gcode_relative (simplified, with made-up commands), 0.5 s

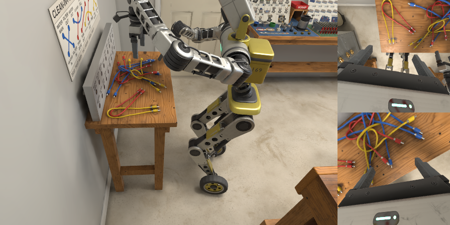R 439 -200 923, 47 -5 -88, -12 -99 0, 110. L 484 167 1136, 0 0 -100, 0 -100 0, 110. Base. Camera 239 1023 1590, 8 -72 -69, -99 -15 4

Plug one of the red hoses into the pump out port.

M100 (base) 74.5 9.2 14.2
